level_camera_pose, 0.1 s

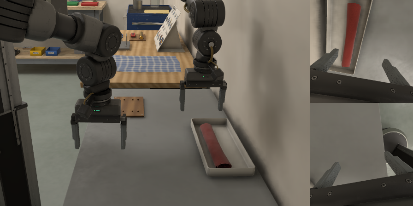R -135 448 764, 0 100 0, -100 0 -2, 110. L 155 417 952, 0 100 0, -100 0 -6, 110. Base. Camera 569, 1 39 92, 100 -2 0
R466612441500600500400500498110 L539604488500600500400500494110 B500500500

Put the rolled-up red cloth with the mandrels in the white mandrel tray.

done
